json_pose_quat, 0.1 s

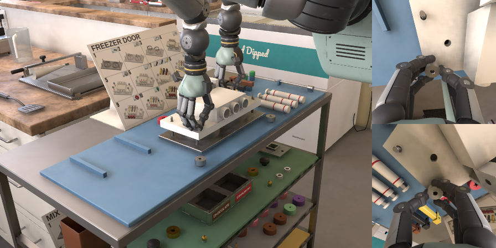R 544 -156 92, 0 0 -100, 58 82 0, 15, tips 0 -14 144, 23 3 143, 0 18 147, -23 4 143. L 446 135 93, 0 0 -100, -22 -98 0, 18, tips 0 15 144, 23 -6 144, 0 -21 148, -23 -6 144. Base. Camera -231 931 566, 61 -67 -42, -75 -66 -4
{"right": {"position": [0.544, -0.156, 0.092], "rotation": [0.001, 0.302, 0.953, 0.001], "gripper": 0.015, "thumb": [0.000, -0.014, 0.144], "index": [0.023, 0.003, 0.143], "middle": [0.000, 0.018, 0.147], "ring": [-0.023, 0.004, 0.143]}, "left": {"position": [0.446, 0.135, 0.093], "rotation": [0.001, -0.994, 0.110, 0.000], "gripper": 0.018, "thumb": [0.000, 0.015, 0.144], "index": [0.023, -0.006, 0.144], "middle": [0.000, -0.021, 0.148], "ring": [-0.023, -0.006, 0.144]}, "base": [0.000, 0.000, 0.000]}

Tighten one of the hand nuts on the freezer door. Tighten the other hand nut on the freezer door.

{"right": {"position": [0.543, -0.153, 0.090], "rotation": [0.000, 0.354, 0.935, 0.002], "gripper": 0.000, "thumb": [0.000, -0.002, 0.138], "index": [0.023, 0.004, 0.144], "middle": [0.000, 0.004, 0.143], "ring": [-0.023, 0.004, 0.144]}, "left": {"position": [0.447, 0.138, 0.090], "rotation": [0.001, -0.985, 0.171, 0.001], "gripper": 0.003, "thumb": [0.000, 0.004, 0.140], "index": [0.023, -0.007, 0.144], "middle": [0.000, -0.005, 0.144]}}
